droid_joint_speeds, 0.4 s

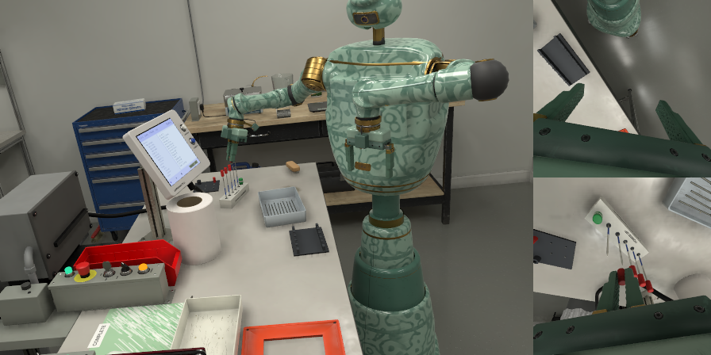R joints 127 133 -124 124 93 -92 32, 234 -542 171, 33 -5 -94, 15 99 0, 11. L joints 106 39 -103 130 -113 96 -120, 321 134 273, 0 0 -100, 0 100 0, 110. Torso joints 489. Base. Camera 1387 790 769, -66 -66 -37, -67 73 -11

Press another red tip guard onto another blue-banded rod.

[-0.03, 0.00, -0.01, 0.02, -0.03, 0.04, 0.01, 1.00, 0.00, 0.00, 0.00, 0.00, 0.00, 0.00, 0.00, 0.00, -0.001, 0.000, 0.000, 0.000]
